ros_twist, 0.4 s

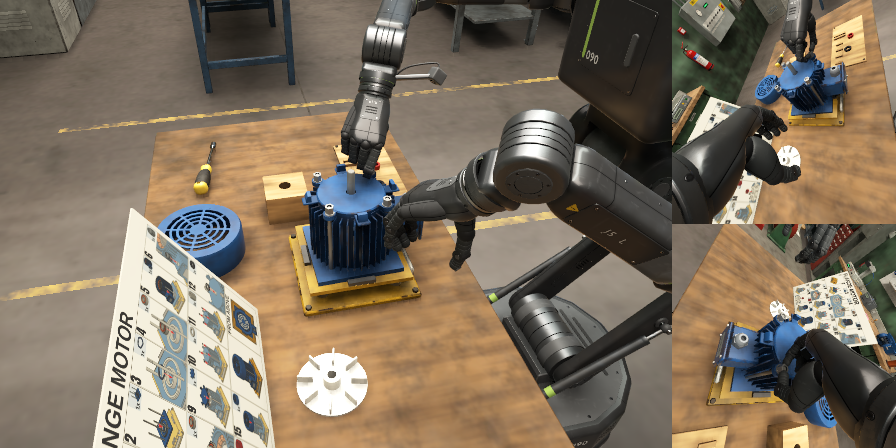R 513 7 183, 11 -5 -99, 39 92 0, 2, tips 17 35 105, 18 58 108, 6 45 63, -10 42 56, -22 41 51. L 497 289 243, 0 0 -100, -57 82 0, 59, tips 15 -10 125, 21 -84 126, 4 -84 125, -13 -85 122, -28 -87 109. Base. Camera 720 755 702, -15 -76 -64, -98 20 -1

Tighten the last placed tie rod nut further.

right_twist: {linear: {x: 0.000, y: 0.000, z: -0.002}, angular: {x: 0.00, y: 0.00, z: -0.13}}
right_gripper: {position: 0.000}
right_thumb: {thumb_x: 0.000, thumb_y: 0.000, thumb_z: 0.000}
right_index: {index_x: 0.000, index_y: 0.000, index_z: 0.000}
right_middle: {middle_x: 0.000, middle_y: 0.000, middle_z: 0.000}
right_ring: {ring_x: 0.001, ring_y: 0.002, ring_z: -0.002}
right_little: {little_x: 0.000, little_y: 0.000, little_z: 0.000}
left_twist: {linear: {x: 0.000, y: 0.000, z: 0.000}, angular: {x: 0.00, y: 0.00, z: 0.00}}
left_gripper: {position: 0.060}
left_thumb: {thumb_x: 0.000, thumb_y: 0.000, thumb_z: 0.000}
left_index: {index_x: 0.000, index_y: 0.000, index_z: 0.000}
left_middle: {middle_x: 0.000, middle_y: 0.000, middle_z: 0.000}
left_ring: {ring_x: 0.000, ring_y: 0.000, ring_z: 0.000}
left_little: {little_x: 0.000, little_y: 0.000, little_z: 0.000}
cmd_vel: {linear: {x: 0.000, y: 0.000}, angular: {z: 0.000}}
